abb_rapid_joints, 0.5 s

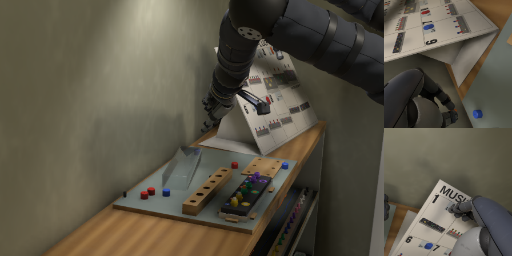R joints 106 9 -75 86 -112 99 -107, 550 46 259, 0 0 -100, 100 0 0, 96, tips 15 -12 123, 21 106 124, 4 106 125, -13 107 122, -28 104 102. L joints -52 133 37 111 65 -14 2, 592 190 85, 56 14 -81, -30 95 -4, 0, tips 15 -40 124, 16 -55 125, 7 -44 69, -10 -40 61, -22 -40 55. Torso joints 579. Camera -274 1198 446, 65 -71 -27, -74 -68 3
T_ROB_R: MoveAbsJ [106.1,8.9,-75.4,86.2,-111.6,99.1,-107.1], vmax, fine, tool0;
T_ROB_R: g_MoveTo 96.0;
T_ROB_R: Set_thumb [14.9,-11.9,123.1];
T_ROB_R: Set_index [21.1,105.6,124.2];
T_ROB_R: Set_middle [3.9,106.2,125.3];
T_ROB_R: Set_ring [-12.6,106.7,121.6];
T_ROB_R: Set_little [-28.2,104.3,102.2];
T_ROB_L: MoveAbsJ [-51.6,133.4,37.0,111.3,65.1,-13.8,1.7], vmax, fine, tool0;
T_ROB_L: g_MoveTo 0.0;
T_ROB_L: Set_thumb [15.2,-39.7,124.4];
T_ROB_L: Set_index [16.2,-55.3,125.4];
T_ROB_L: Set_middle [6.5,-44.0,69.0];
T_ROB_L: Set_ring [-9.6,-40.4,61.1];
T_ROB_L: Set_little [-21.5,-39.7,55.2];
Set_torso [579.1];

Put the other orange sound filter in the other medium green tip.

T_ROB_R: MoveAbsJ [106.1,9.0,-75.4,86.3,-111.6,99.1,-107.1], vmax, fine, tool0;
T_ROB_L: MoveAbsJ [-36.6,129.0,19.4,120.9,72.4,-5.7,-9.6], vmax, fine, tool0;
T_ROB_L: g_MoveTo 0.3;
T_ROB_L: Set_thumb [15.9,-45.3,122.8];
T_ROB_L: Set_index [17.0,-50.1,123.8];
T_ROB_L: Set_middle [6.5,-44.0,68.4];
T_ROB_L: Set_ring [-9.7,-41.0,60.6];
T_ROB_L: Set_little [-20.9,-39.4,55.8];
